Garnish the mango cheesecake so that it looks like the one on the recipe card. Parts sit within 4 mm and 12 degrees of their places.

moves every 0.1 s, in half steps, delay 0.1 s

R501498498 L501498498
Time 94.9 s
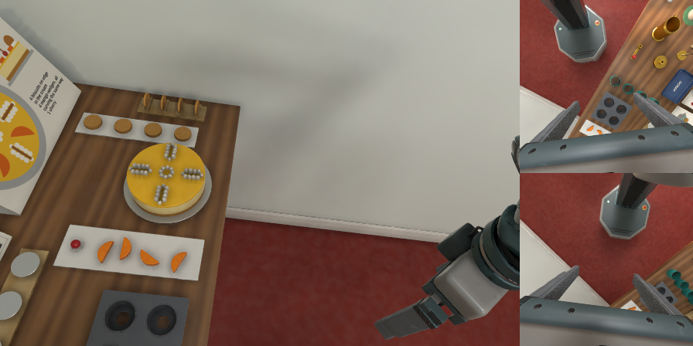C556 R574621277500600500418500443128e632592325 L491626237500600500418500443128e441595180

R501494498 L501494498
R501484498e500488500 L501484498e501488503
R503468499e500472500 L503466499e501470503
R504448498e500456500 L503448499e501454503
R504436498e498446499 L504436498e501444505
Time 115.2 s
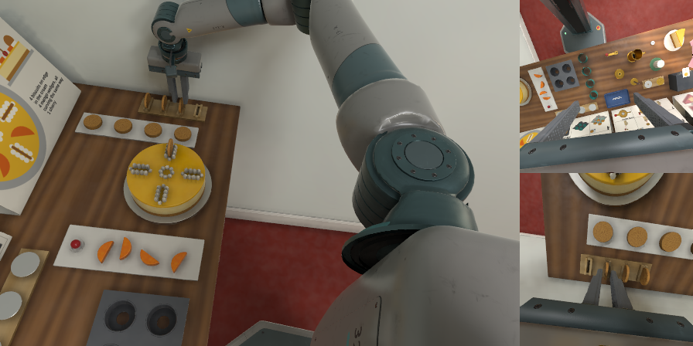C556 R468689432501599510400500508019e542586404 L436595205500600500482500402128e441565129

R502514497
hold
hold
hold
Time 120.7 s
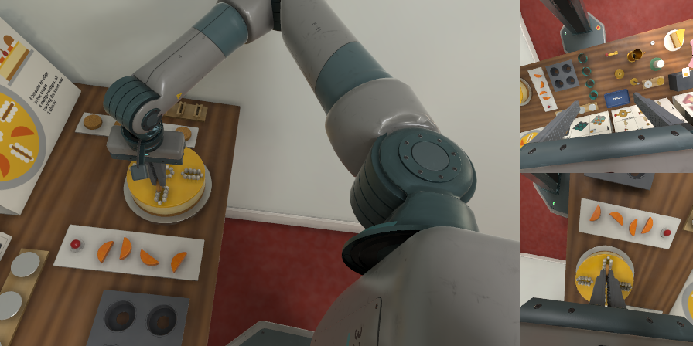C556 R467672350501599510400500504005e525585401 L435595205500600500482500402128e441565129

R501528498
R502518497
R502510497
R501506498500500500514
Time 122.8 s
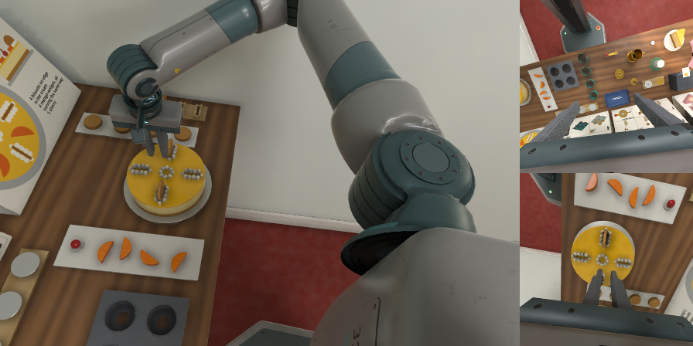C556 R464668372501599512400500505019e535582404 L436595205500600500482500402128e441566129

R481494660506502501500e528494504
R483496661506502501500e517492503
R486500660506502501500
R487504659507502500500
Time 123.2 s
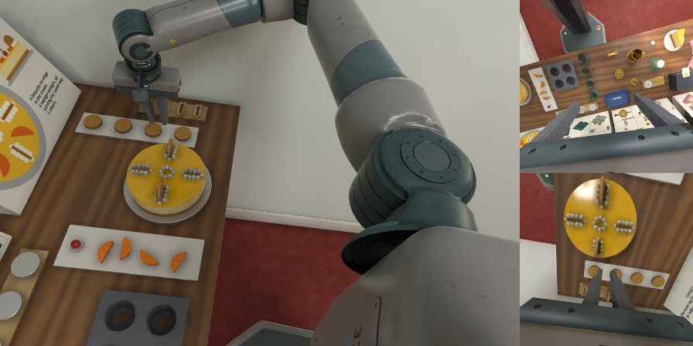C556 R460668400501599514400500506019e541581405 L436595205500600500482500402128e441565129

R485508653506502501500
R483512645506502501500
R485526625506502501500
R488542604506502501500
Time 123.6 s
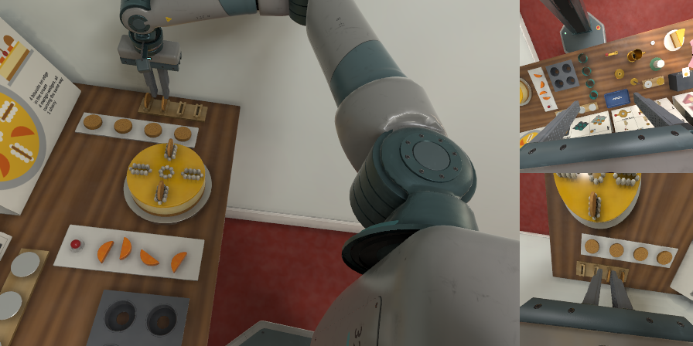C556 R457670423501599516400500507019e539582404 L436595205500600500482500402128e441565129

R493558572
R496562546506500501500
R499552522504500500500
R499536509
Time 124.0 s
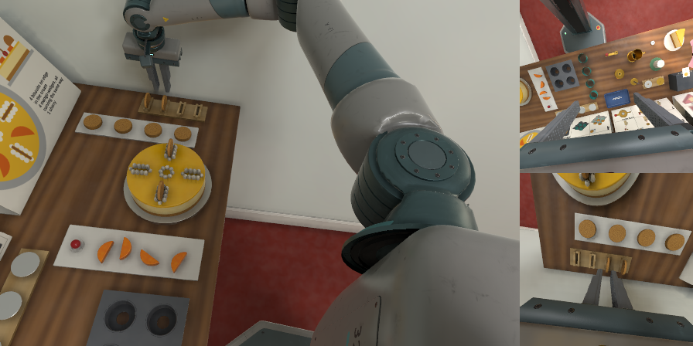C556 R456679433502598518400500508019e535585403 L436595205500600500482500402128e441565129

R499518502
hold
hold
hold
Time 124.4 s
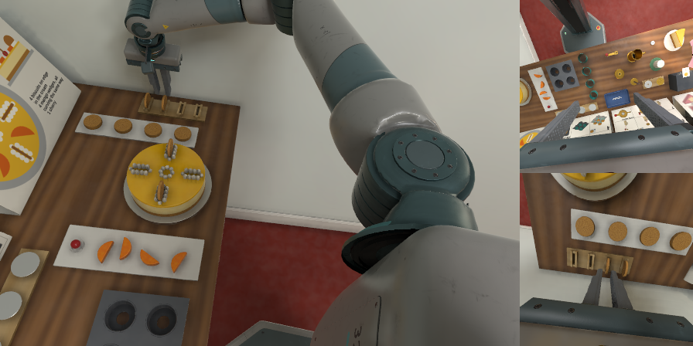C556 R456682433502598519400500508019e534586403 L436595205500600500482500402128e441565129

hold
R499514497
R498530496
R498546496e472514493
R499550497
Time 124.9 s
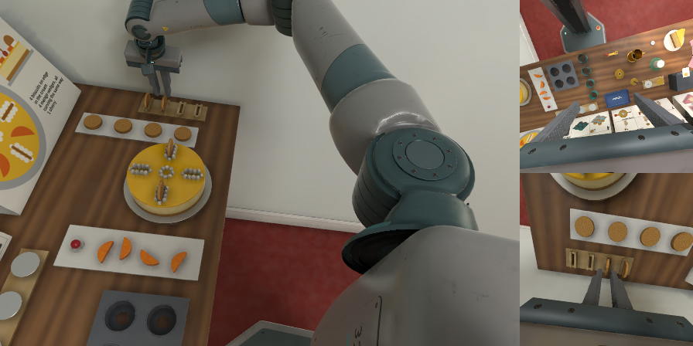C556 R456684433502598519400500508019e533587403 L436595205500600500482500402128e441565129

R501542498
R501528498
hold
R502506497
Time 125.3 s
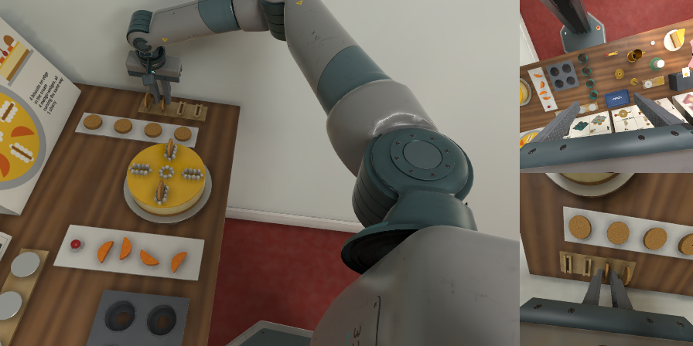C556 R455691433502598519400500508019e530589402 L435595205500600500482500402128e441565129

R502500497
hold
hold
R501496498500500500487
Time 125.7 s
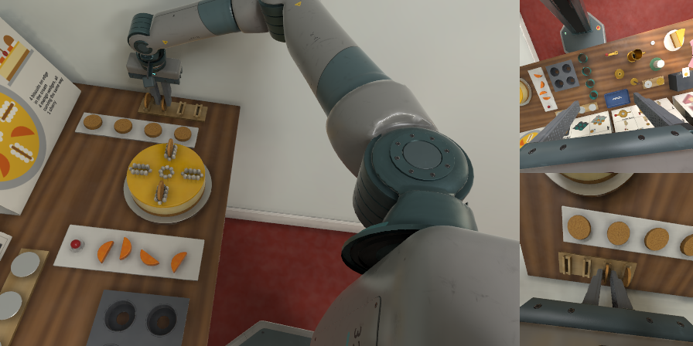C556 R455692433502598519400500508019e530589402 L436595205500600500482500402128e441565129

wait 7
R502496497
hold
hold
hold
R504488498
R504476498502502501500
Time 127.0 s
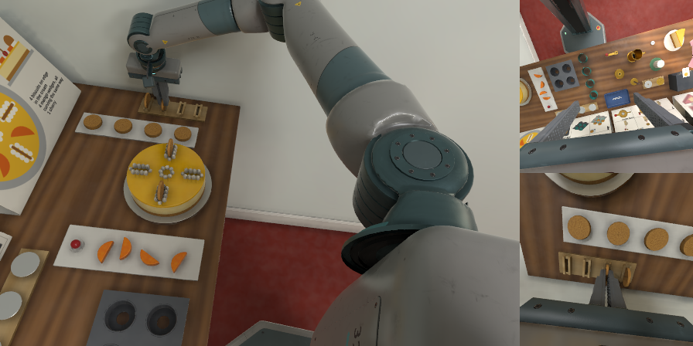C556 R455692433502598519400500508005e530589402 L436595205500600500482500402128e441565129

R505450499502510501500
R506422497500522500500
R508398493500534500500
R510384487500542500500
